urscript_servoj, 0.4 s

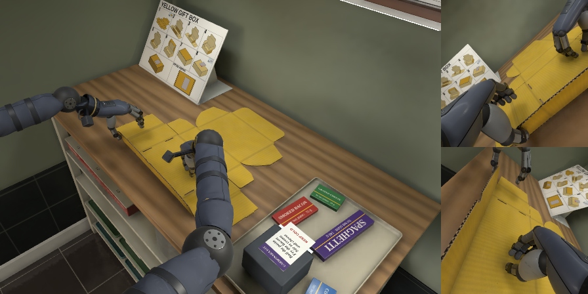R joints 78 15 -76 47 89 -53 -24, 721 -54 899, 3 3 -100, 64 77 4, 12, tips 15 34 125, 21 61 125, 4 61 125, -12 61 122, -28 63 109. L joints 77 36 -76 63 86 -39 -10, 748 186 947, 23 -15 -96, -81 52 -28, 63, tips 15 -8 125, 21 -86 126, 4 -86 125, -12 -87 122, -28 -89 109. Torso joints 656. Base. Camera 76 -450 1653, 68 31 -66, 44 -90 3
servoj([1.3632, 0.2603, -1.3328, 0.8218, 1.5592, -0.9274, -0.4234]) # right
rq_move(223) # right
set_thumb([0.015, 0.034, 0.125]) # right
set_index([0.021, 0.061, 0.125]) # right
set_middle([0.004, 0.061, 0.125]) # right
set_ring([-0.012, 0.061, 0.122]) # right
set_little([-0.028, 0.063, 0.109]) # right
servoj([1.3509, 0.6217, -1.3245, 1.1072, 1.4954, -0.6798, -0.1696]) # left
rq_move(87) # left
set_thumb([0.015, -0.008, 0.125]) # left
set_index([0.021, -0.086, 0.126]) # left
set_middle([0.004, -0.086, 0.125]) # left
set_ring([-0.012, -0.087, 0.122]) # left
set_little([-0.028, -0.089, 0.109]) # left
set_torso([0.656])
set_base([0.000, 0.000, 0.0000])

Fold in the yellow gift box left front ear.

servoj([1.3347, 0.2491, -1.3332, 0.7951, 1.5633, -0.9089, -0.4502]) # right
rq_move(205) # right
set_thumb([0.019, 0.027, 0.127]) # right
set_index([0.021, 0.061, 0.126]) # right
set_ring([-0.012, 0.062, 0.122]) # right
set_little([-0.028, 0.064, 0.109]) # right
servoj([1.3720, 0.4906, -1.2830, 0.8874, 1.5776, -0.7370, -0.3339]) # left
rq_move(85) # left
set_torso([0.655])
